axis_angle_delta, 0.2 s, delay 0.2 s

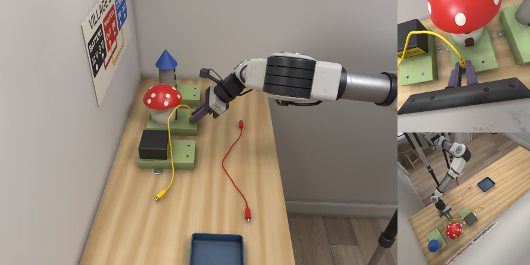R 826 -206 52, 68 6 -73, 11 -99 1, 12. Base. Camera 654 736 763, 13 -77 -63, -99 -16 0

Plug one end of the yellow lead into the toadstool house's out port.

position: 0.2 0.0 0.2; rotation: -0.19 0.98 -0.07 0.9; gripper: 0.0
base: 0.0 0.0 0.0
